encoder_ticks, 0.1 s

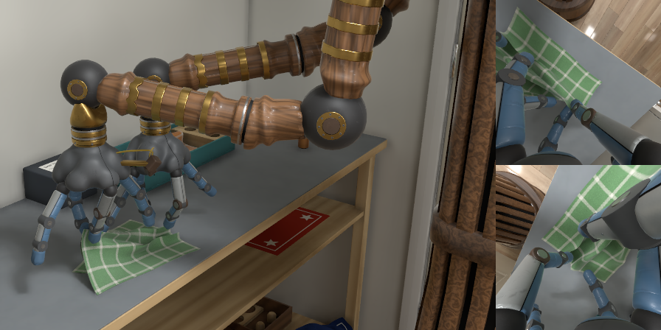R joints -59 35 14 45 -6 -81 52, 489 311 49, -4 0 -100, 100 -5 -4, 36, tips 0 -28 179, 142 0 161, 0 28 179, -141 0 162. L joints 0 0 33 99 -2 -101 -39, 455 494 80, -4 1 -100, -99 9 4, 0, tips 0 -8 175, 115 0 177, 0 -26 175, -115 0 177. Torso joints 609. Base. Camera -531 1216 700, 61 -70 -37, -75 -67 3
1377,2449,2206,2565,1976,1123,2637,36,0,-28,179,142,0,161,0,28,179,-141,0,162,2044,2048,2428,3177,2030,903,1609,0,0,-8,175,115,0,177,0,-26,175,-115,0,177,609,0,0,2048

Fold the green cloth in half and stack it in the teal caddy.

1378,2450,2206,2561,1976,1127,2637,36,0,-28,179,146,0,158,0,28,179,-145,0,158,2044,2048,2428,3176,2030,903,1609,0,0,-32,157,114,0,178,0,7,153,-115,0,177,609,0,0,2048
